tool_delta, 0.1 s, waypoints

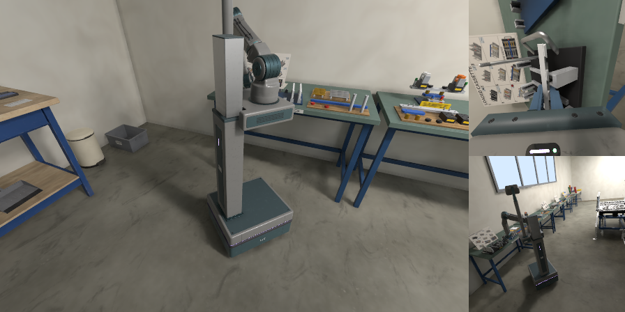R 147 498 1629, 32 58 75, -22 82 -53, 12. Base. Camera 569, 0 57 82, 100 0 0

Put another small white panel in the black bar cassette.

R501461471500500500489 B500500500
